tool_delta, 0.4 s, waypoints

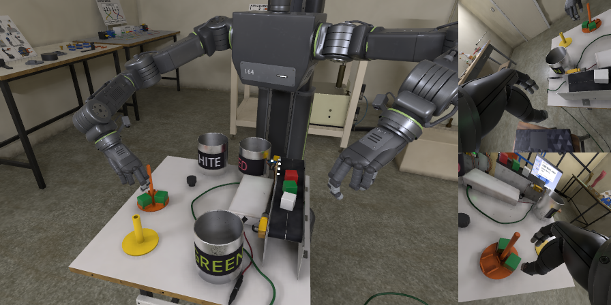R -238 439 622, 10 99 12, 76 0 -65, 44, tips 13 10 105, 20 67 105, 5 67 105, -8 34 55, -18 33 50. L 220 294 406, 0 100 0, 93 0 36, 44, tips 13 -11 104, 20 -68 106, 5 -68 105, -8 -34 55, -19 -34 49. Base. Camera 1196, 1 48 88, 100 -2 0

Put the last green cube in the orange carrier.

R517533447500500500499t500499500i500500500m500500500r500500500l500500499 L500500500500500500501t500501500i500500500r500500500l500500500 B500500500
